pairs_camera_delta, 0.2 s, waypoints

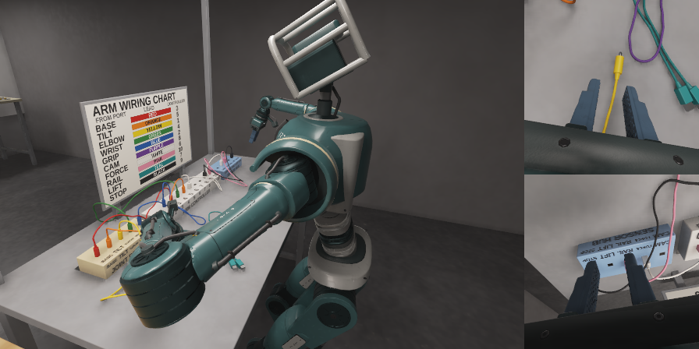R -48 -180 1473, -35 81 46, -33 35 -87, 30. L -218 216 830, 8 47 88, 99 8 -13, 28. Base. Camera 598, 3 -92 -39

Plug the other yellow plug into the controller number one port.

R: position x=+0 y=+0 z=+0 rotation rx=+0.1 ry=+0.0 rz=-0.1 | L: position x=+5 y=+3 z=+16 rotation rx=-1.7 ry=-0.7 rz=+0.3 | base forward=+0 left=+0 turn_left=+0.0
